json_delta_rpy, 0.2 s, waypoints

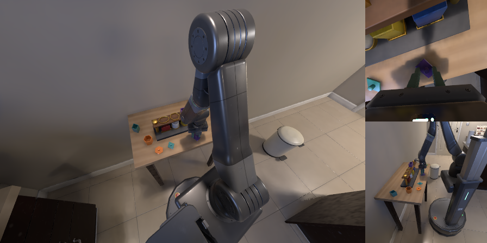R 178 341 847, 0 0 -100, 88 -48 0, 30. Base. Head 54 52. Camera -127 63 1519, 35 50 -79, 81 -58 0

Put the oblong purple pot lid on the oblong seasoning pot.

{"arm": {"position": {"x": 0.1, "y": -0.5, "z": -3.8}, "rotation": {"roll": 0.1, "pitch": 0.0, "yaw": 0.0}}}
